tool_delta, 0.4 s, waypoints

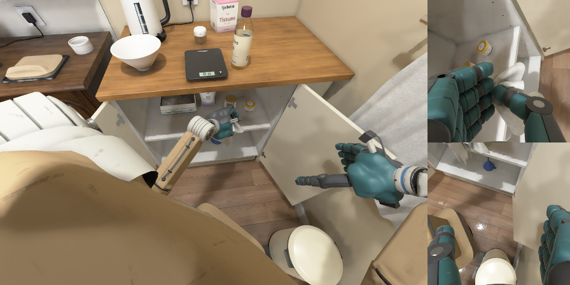R 370 474 200, -20 85 49, 91 -3 42, 156, tips 0 -96 181, 43 93 184, 14 93 184, -14 93 184, -43 93 184. L 74 581 489, 44 63 64, 29 58 -76, 0, tips 0 3 175, 43 -19 183, 14 -19 183, -14 -19 183, -43 -19 183. Camera 1286, 0 84 54, 100 0 0

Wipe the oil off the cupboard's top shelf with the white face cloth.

R500500500500500500500t500500500i500500500m500500500r500500500l500500500 L431481566509483503500t500491496i500506498m500506498r500506498l500507498
